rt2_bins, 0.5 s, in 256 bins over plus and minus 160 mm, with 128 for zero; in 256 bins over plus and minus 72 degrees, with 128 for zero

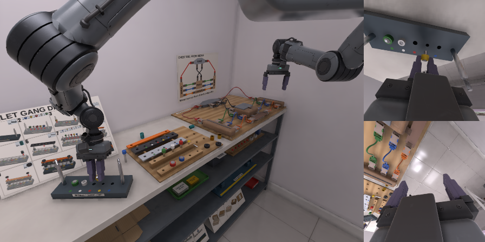R 590 -188 256, 0 0 -100, 0 -100 0, 94. L 50 576 75, -24 -2 -97, 7 -100 0, 18. Base. Camera -407 239 490, 91 8 -40, 8 -100 -2

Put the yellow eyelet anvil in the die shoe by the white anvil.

0 128 128 128 128 128 128 0 138 125 132 125 156 127 255 128 128 128
